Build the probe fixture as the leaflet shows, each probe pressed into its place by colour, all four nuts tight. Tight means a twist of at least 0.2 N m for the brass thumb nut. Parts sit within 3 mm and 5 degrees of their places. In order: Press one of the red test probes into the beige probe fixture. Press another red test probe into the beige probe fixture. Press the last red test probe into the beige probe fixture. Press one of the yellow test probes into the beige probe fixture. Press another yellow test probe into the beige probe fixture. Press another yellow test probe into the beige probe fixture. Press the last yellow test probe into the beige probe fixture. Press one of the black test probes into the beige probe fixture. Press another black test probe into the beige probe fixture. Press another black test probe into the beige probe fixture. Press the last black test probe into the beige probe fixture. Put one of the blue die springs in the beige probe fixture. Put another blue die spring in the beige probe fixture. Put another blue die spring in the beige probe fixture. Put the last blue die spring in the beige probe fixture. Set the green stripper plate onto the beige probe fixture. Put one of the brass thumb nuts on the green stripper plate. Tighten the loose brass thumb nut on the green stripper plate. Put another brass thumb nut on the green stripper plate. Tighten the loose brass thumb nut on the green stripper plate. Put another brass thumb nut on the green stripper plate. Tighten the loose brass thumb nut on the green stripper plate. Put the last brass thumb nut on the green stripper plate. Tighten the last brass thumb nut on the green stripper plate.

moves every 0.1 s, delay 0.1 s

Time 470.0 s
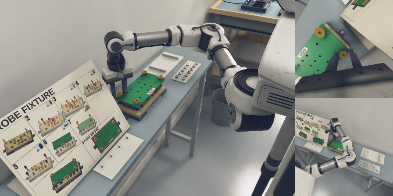C538 R471661459500600500423500436035e559606476

R500500500500454500500
R500500500500461500500
R500500499500473500500
R500500499500486500500
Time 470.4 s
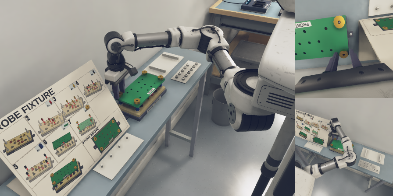C538 R471661459500600500467500405035e559609477

hold
hold
hold
R500501501500501500465
hold
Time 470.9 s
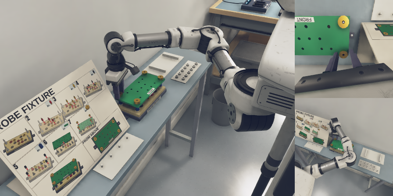C538 R471661459500600500471500404035e559609477

R500500500
hold
hold
hold
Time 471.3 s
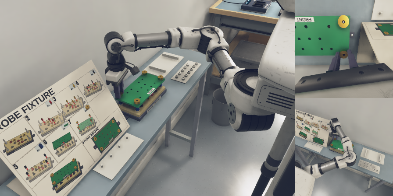C538 R471661459500600500470500404023e559609477

R500500500500504500500
R500499500500511500500
R500499500500523500500
R500499500500535500500e501498500
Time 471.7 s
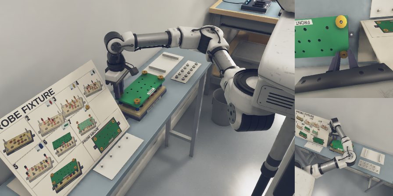C538 R471661459501600500456500410023e559608477

R500499499500544500500
R500499499500548500500
R500499499500550500500
R500499499500550500500
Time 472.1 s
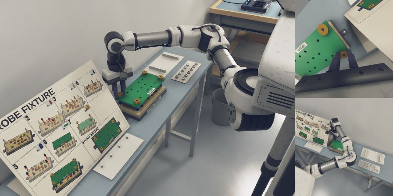C538 R471661459500600500410500456023e559606476

R500499499500550500500
R500499499500550500500
R500499499500551500500e500492499
R500499499500551500500
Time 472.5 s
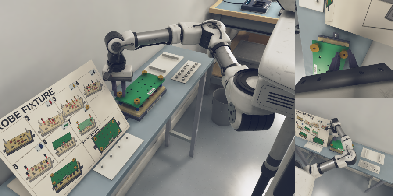C538 R471661459500600500403500525023e560602476

R499499499500550500500
R499499499500548500500
R499499499500541500500
R499500499500531500500
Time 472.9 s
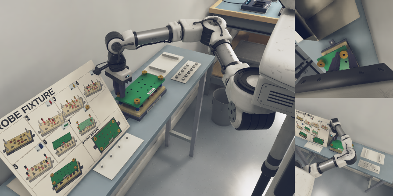C538 R471661459500600500439500579023e560598475

R499500499500519500515
R499500499500508500512
hold
hold
